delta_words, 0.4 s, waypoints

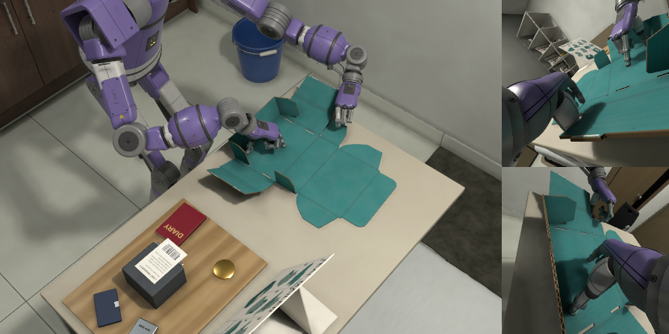R 11 1433 1228, 2 100 -1, 98 -2 21, 69, tips 15 -12 123, 15 101 125, 6 44 75, -10 40 66. L 241 1422 1304, -10 91 -40, 24 42 88, 13, tips 15 -26 106, 17 -65 108, 6 -43 74, -10 -41 66. Base. Camera 2246, -2 78 63, 100 3 0

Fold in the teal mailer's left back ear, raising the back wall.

R left 4 down 18 near 1 tipleft 1 close 15t500519504i503488503m500500500r500500500 L left 20 up 28 near 23 tipaway 8 tipright 2 close 8t506493497i500500500m500499500r500500500 B500500500
